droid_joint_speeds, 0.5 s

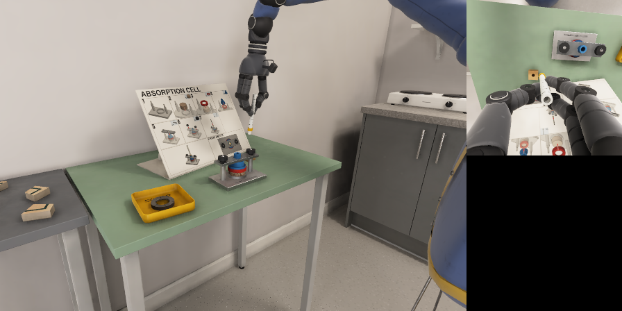R joints 128 29 -117 108 -70 26 87, 741 -101 203, 8 4 -100, 17 98 5, 0, tips 0 -13 174, 15 10 178, -15 -5 172. Torso joints 548. Base. Camera 169 646 359, 62 -71 -33, -75 -66 1

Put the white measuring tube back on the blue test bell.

[-0.09, -0.23, 0.17, -0.05, 0.03, 0.16, 0.27, 1.00, 0.000, 0.000, 0.000, 0.000, 0.000, 0.000, 0.000, 0.000, 0.000, 0.001, 0.000, 0.000, 0.000]
